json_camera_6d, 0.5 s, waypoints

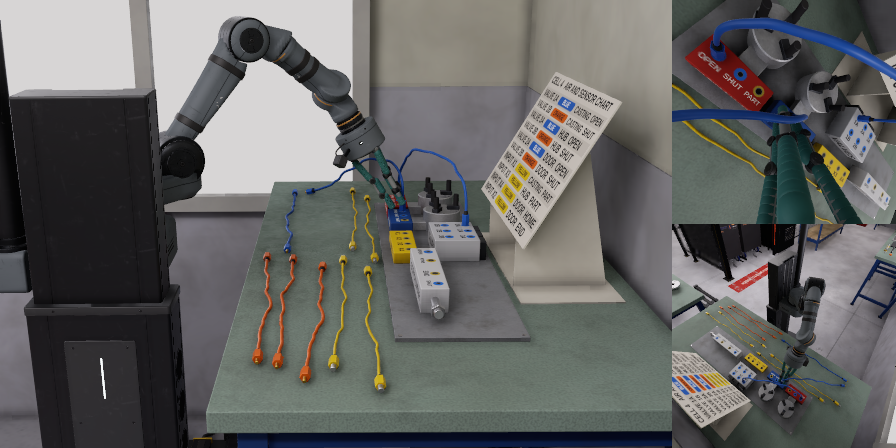R 141 -56 1953, 51 82 25, 86 -49 -15, 19. Base. Camera 1444, -1 -96 -29
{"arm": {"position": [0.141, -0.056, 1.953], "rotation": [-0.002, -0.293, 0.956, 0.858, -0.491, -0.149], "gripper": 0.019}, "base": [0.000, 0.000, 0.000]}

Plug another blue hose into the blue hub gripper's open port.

{"arm": {"position": [0.141, -0.046, 1.956], "rotation": [0.000, -0.289, 0.957, 0.876, -0.461, -0.139], "gripper": 0.000}, "base": [-0.001, 0.000, 0.000]}
